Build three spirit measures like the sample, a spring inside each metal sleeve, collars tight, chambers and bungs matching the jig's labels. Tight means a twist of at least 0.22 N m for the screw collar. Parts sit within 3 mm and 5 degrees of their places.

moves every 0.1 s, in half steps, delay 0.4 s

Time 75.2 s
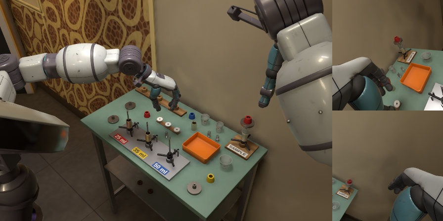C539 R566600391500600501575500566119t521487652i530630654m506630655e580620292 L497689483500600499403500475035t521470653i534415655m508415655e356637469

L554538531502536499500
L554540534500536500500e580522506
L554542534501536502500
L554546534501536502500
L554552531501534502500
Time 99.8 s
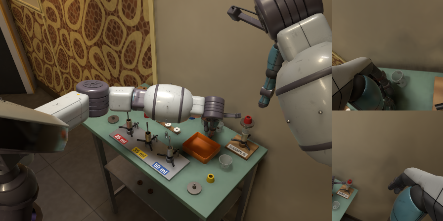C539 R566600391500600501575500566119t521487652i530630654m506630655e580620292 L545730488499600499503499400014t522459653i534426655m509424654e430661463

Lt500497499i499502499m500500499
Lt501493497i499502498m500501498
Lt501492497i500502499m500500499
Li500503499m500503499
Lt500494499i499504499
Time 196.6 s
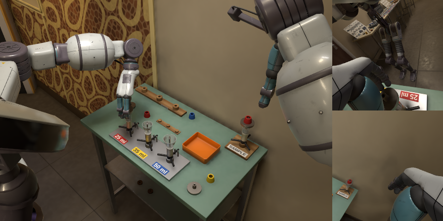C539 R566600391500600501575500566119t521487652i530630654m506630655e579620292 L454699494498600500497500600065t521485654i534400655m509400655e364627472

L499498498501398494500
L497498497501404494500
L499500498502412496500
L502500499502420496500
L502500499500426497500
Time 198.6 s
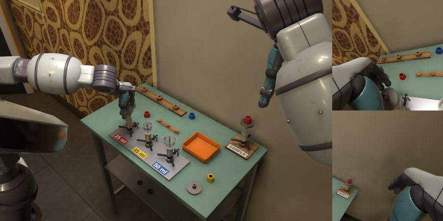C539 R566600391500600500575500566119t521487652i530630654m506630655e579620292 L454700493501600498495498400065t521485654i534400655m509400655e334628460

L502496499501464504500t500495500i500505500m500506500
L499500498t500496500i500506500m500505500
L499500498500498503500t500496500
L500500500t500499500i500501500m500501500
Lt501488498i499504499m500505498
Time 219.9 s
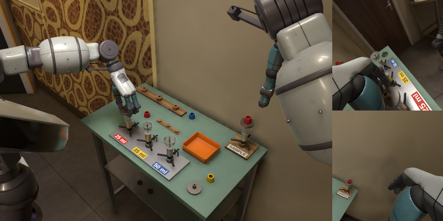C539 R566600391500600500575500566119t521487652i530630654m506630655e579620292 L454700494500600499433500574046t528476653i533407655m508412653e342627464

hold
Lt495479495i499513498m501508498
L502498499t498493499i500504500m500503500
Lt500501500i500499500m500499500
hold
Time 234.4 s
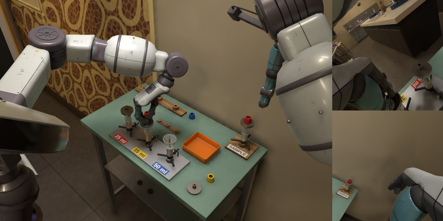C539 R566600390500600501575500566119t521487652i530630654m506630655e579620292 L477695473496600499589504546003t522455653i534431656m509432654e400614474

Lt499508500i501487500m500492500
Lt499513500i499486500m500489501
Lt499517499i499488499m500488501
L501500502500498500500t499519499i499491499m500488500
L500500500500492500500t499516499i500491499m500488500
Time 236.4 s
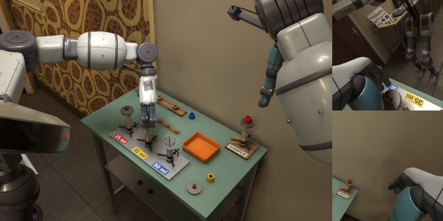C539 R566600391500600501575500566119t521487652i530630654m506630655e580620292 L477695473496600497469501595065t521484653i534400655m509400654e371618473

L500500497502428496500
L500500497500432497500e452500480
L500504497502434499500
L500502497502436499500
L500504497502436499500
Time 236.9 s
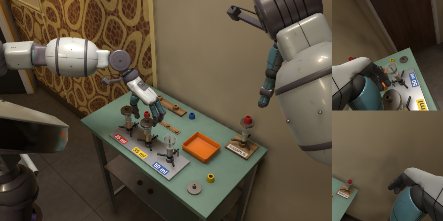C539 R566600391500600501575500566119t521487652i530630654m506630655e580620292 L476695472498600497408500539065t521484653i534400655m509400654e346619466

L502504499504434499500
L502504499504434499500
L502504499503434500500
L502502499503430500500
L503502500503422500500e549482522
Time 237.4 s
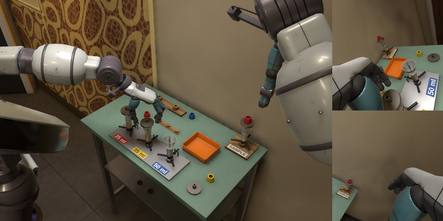C539 R566600391500600501575500566119t521487652i530630654m506630655e580620292 L476696472500600496402499483065t521484653i534400655m509400654e338620462

L503504500504416502500
L503506500503408503500
L503506500501398504500e619474537
L502508499502392506500
L503508500502388506500e642476531
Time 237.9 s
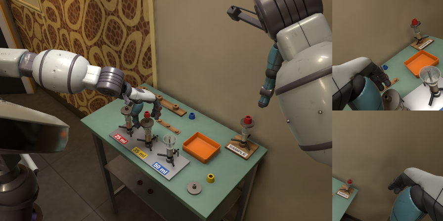C539 R566600391500600501575500566119t521487652i530630654m506630655e580620292 L476697472501600497430499429065t521484653i534400655m509400654e343619465

L502510499502388506500e640484522
L502508499502390506500e626496515
L500506497502406506500e599506509
L502504499501428507500
L500498500499458506500
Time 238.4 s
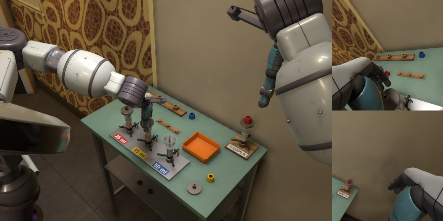C539 R566600391500600500575500566119t521487652i530630654m506630655e580620292 L476699472501600498510498401065t521484653i534400655m509400654e370614472

L500498500
hold
hold
hold
L502500499502502499500
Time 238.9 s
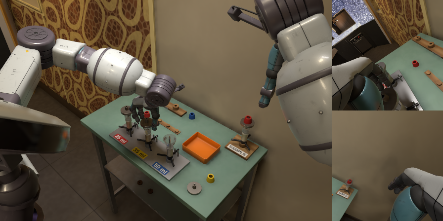C539 R566600391500600500575500566119t521487652i530630654m506630655e580620292 L476700472499600499574500432065t521484653i534400655m509400654e390615474

L502498496t500497500i500502500m500502500
Lt500493500i500505500m500505500
Lt500494500i500509500m500508500
Lt500495500i500505500m500505500
Lt500497500i500505500m500505500
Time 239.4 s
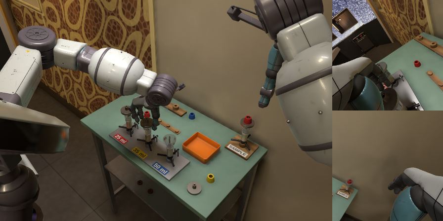C539 R566600391500600501575500566119t521487652i530630654m506630655e580620292 L476700472499600499574500433065t521484653i534400655m509400654e391615474

Lt500501500i500501500m501500500
Lt501490499i499505499m500504499
Lt502479496i499510498m500509497
L500500500500504500500t502471493i499514497m499513496
L500500500500520500500t502474495
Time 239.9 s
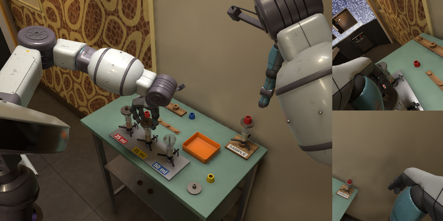C539 R566600391500600501575500566119t521487652i530630654m506630655e580620292 L476699472499600499574500432051t521478653i534407655m509408654e391615474

L500500500500542500500t502475495i499515498m500513497e470494499
L498500501499572498500t502477496i499514498m500512498
L498500501499598498500t501480496i499512498m500510498e410494491
L498500501499612498500t501482497i499510498m500508498
L500500500500616497500t501486498i499508499m500506499e373508478
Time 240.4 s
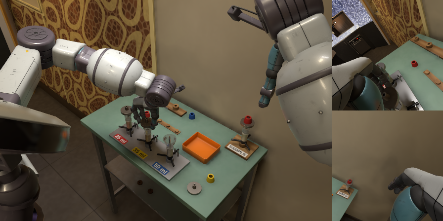C539 R566600391500600501575500566119t521487652i530630654m506630655e580620292 L477700472499600499567500426047t521476653i534408654m509409654e390615474

L499500498499614496500t500488498i499507499m500505499
L499500498499610496500t500490498i499506499m500504499
L497500500499602496500t500491499i499505499m500504499e380526464
L497500500499594496500m500503499
L500500500496586495500t500489498i499506499m500504499
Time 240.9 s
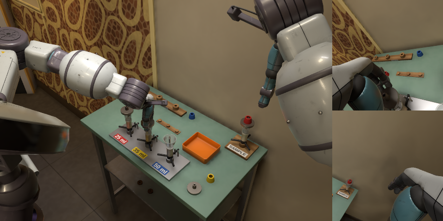C539 R566600391500600501575500566119t521487652i530630654m506630655e580620292 L477699472498600499487499401048t522477653i534409655m509410654e368614472

L498500501497576497500t500487498
L498500501497570497500i499507499m500505499
L498500501497566497500t501487498e482500491
L500500503496566498500
L501500502497564500500
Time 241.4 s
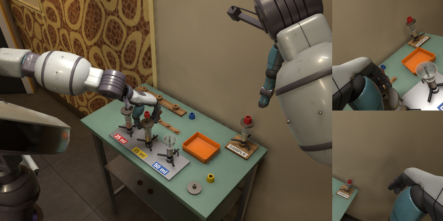C539 R566600391500600501575500566119t521487652i530630654m506630655e580620292 L477699471499600500418499443048t521477653i534408655m509410654e343620465

L500502500497564500500
L500500500497564500500
L500500503497566500500
L500500503497570500500
L501500502497574500500
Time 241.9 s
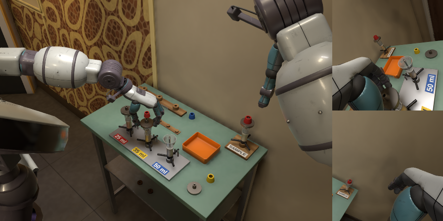C539 R566600391500600501575500566119t521487652i530630654m506630655e580620292 L476699472499600500400499497048t522477653i533408655m509410654e340620463

L501500502498584501500e569496526
L501500502500596503500
L501498502500606503500e606492531
L504500502500612503500
L503498500500616503500e624490525
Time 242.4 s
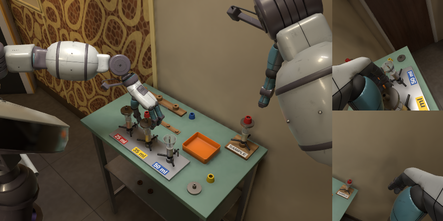C539 R566600391500600501575500566119t521487652i530630654m506630655e580620292 L476699472501600499417501555048t522477653i533408655m509410654e348621467

L502500499501616504500
L502498499501616504500t499487498i500507499e615484511
L503500497501616504500
L502498499503616503500e589480501
L500500497504614505500t500489498i499506499
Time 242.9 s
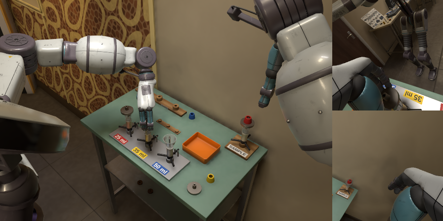C539 R566600391500600500575500566119t521487652i530630654m506630655e580620292 L476699472502600499496501600048t522477653i533408655m509410654e372620473

L502498499505600503500t500495500i500503500m500502500
L500500497504580502500t501500500i500499500m499500500e534486498
L499498498503548503500t500501500m500499500
L498498501503522503500i500499500
Lt500501500i500499500m501499500
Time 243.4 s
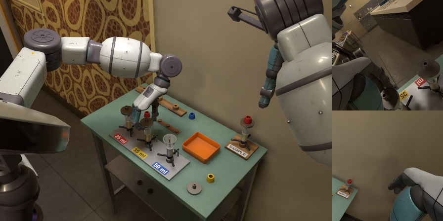C539 R566600391500600500575500566119t521487652i530630654m506630655e580620292 L476699472501600498582501558048t521477653i534408655m509409654e394617474

Lt500502500i500498500m500498500
Lt500506500i500494500m500493500
Lt500506500i500494500m500492500
L499500498500492500500t500504500
L500502500500472500500t500501500
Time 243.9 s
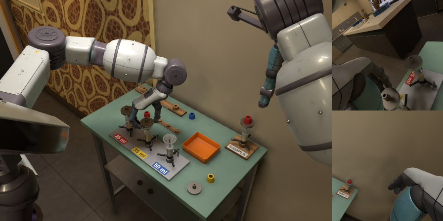C539 R566600391500600501575500566119t521487652i530630654m506630655e580620292 L476699472499600499595501531052t521479653i534406655m509408655e398615474

L501502502500446500500
L500502503500416500500e471514503
L497502503499396498500e450510502
L497500503499386498500
L498496504499384498500e418510498
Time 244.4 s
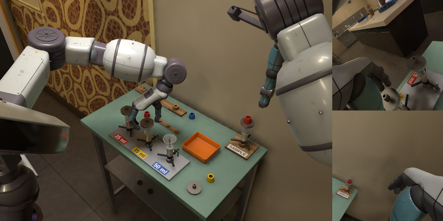C539 R566600390500600501575500566119t521487652i530630654m506630655e580620292 L477699472499600499591501543064t521485653i534400655m509400655e398616474

L496500501497384500500
L498500501499384498500e392508488
L497502500497386497500
L498498501499386496500e379504476
L496500498499390496500
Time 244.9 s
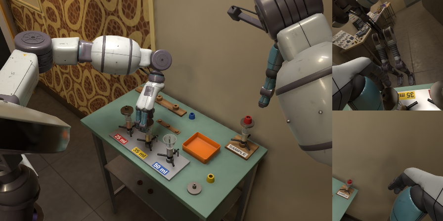C539 R566600391500600501575500566119t521487652i530630654m506630655e580620292 L477699472499600500521500598064t521484653i534400655m509400655e386619475

L497498497500396497500
L499498496499408496500e413502470
L500500497501420494500
L502500499502426496500
L499502498502430499500
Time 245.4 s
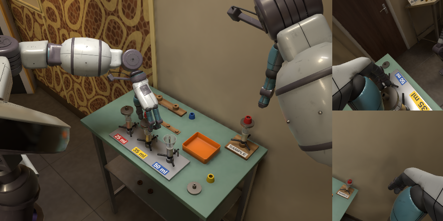C539 R566600391500600500575500566119t521487652i530630654m506630655e580620292 L477700472498600499438499578064t521484653i534400655m509400655e359620470

L499500498502434499500
L500500497502436499500
L500500497502436499500
L502500499502436499500
L502498499502436499500
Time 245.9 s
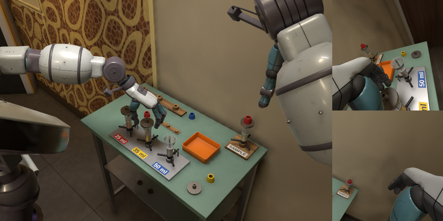C539 R566600391500600501575500566119t521487652i530630654m506630655e580620292 L477699472499600498401499513064t521484653i534400655m509400655e343621465

L500500500502436499500
L500500500503430500500e525494511
L500500500503424500500
L504496499503418500500e560478526
L502502499503408503500
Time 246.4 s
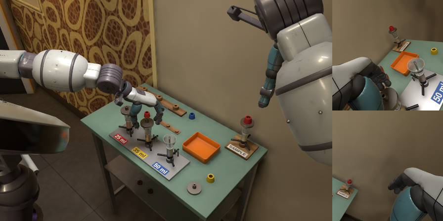C539 R566600391500600500575500566119t521487652i530630654m506630655e580620292 L477699471500600497409499458064t521484653i534400655m509400655e339622463

L503500500503398503500
L503500500503390503500e633474535
L500502500504388505500
L500498500502386506500e638482523
L502500499501388504500t500498500i500501500m500502500
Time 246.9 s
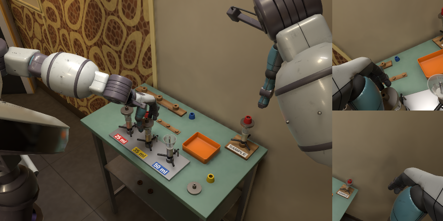C539 R566600391500600500575500566119t521487652i530630654m506630655e580620292 L476699472501600497459498409064t521484653i534400655m509400655e351619467

L502500499501402504500t500495500i500505500m500505500e601500510
L497504497501424507500t500494500m500505500e575500506
L500498500501456504500i500505500m500506500e545490501
L500496500501482504500t500496500i500506500m500506500
L497500500500496503500t500496500
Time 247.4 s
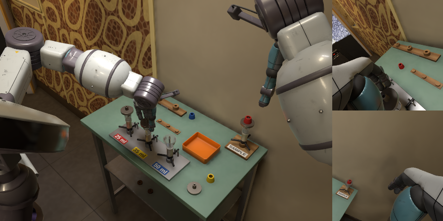C539 R566600391500600501575499566119t521487652i530630654m506630655e579619292 L477699472502600499552498415063t521484653i534401655m509400655e380616474

Lt500501500i500501500m500501500
L500500500t501491499i499503499m499504499
L500500500500508500500t502481496i499508498m499508497
L500500500500526500500t502474495i498512498m499511497
L500500500500550500500t501478496i499511498m500510497e466488497
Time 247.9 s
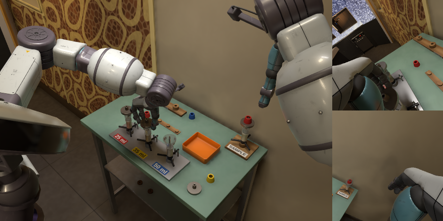C539 R566600391500600501575500566119t521487652i530630654m506630655e580620292 L476700472500600499574500432051t521479654i534408655m509408655e390615474

L500498500500580500500i499512498m500511497
L500498500500604500500t500481496i499511498m500510497
L498498501499614498500t500483497m500509498e378508484
L498498501499614496500t500485497i499509498m500508498
L499498498499614496500t500486498i499509499e362520468
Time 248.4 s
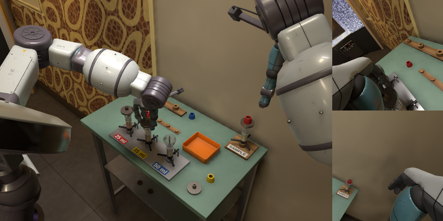C539 R566600391500600501575500566119t521487652i530630654m506630655e580620292 L477700472499600499556500417047t522476653i534408655m509409654e387614474

L497498497499610496500t500487498i499508499m500507498
L499498498501600494500i499507499
L498498501499590496500t500487498m500506499e409520469
L498498501499582496500t499488498
L500498500497576497500
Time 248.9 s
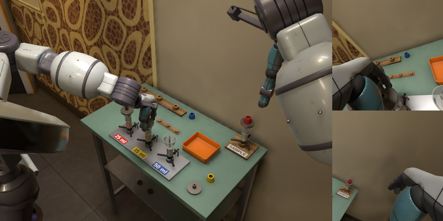C539 R566600391500600501575500566119t521487652i530630654m506630655e580620292 L477700472498600499462498407048t522477653i534409655m509409654e360616470

L500498500497570497500i499506499
L498498501497566497500t500489498
L498498501497564497500m500505498e496496498
L500498503497564500500
L501498502497564500500
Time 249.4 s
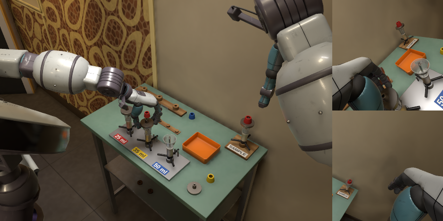C539 R566600391500600501575500566119t521487652i530630654m506630655e580620292 L477700471499600500410499457048t521477653i534409655m509409655e341620464

L501500502497566500500t500487498i499507499m500506499
L501500502497568500500t500486498
L501498502497570500500t500485498m500507499
L501498502498576501500t500486498
L501498502500588500500t500487498
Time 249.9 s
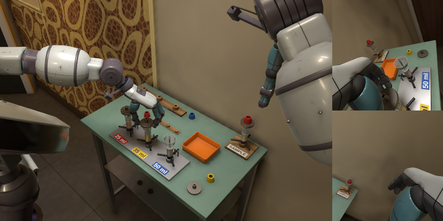C539 R566600391500600501575500566119t521487652i530630654m506630655e580620292 L476700472500600500401500512048t521477653i534409655m509409654e341620464

L501498502498600501500e592494530
L503498500498610501500t500489498m500506498
L504498502500614503500i499506499e625488529
L503500500500616503500m501505498
L504498499501616504500e619486516
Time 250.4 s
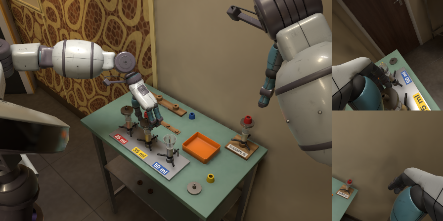C539 R566600391500600500575500566119t521487652i530630654m506630655e580620292 L476699472501600500430501572048t521477653i534409655m509409655e352621468

L503498497501616504500t500487498
L503496497503616503500i500507499m500506499e600486505
L500498497503616503500t500486498e584484501
L500498497503614503500t500489499i499505499m500505499
L502498496503596503500t500496500i499502500m500502500e544484497
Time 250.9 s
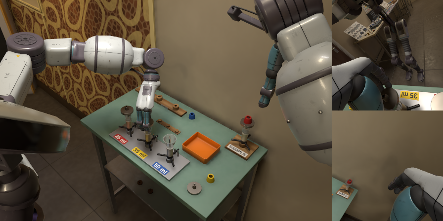C539 R566600391500600500575500566119t521487652i530630654m506630655e580620292 L476700472501600498522501598048t521477653i533409655m509409654e379620474

L500498497503570503500t500501500i499500500m500500499
L500498497504540502500i500499500m500499500
L499498498t500501500i500499500
Li500499500m500498500
Lt500503500i500497500m500496500
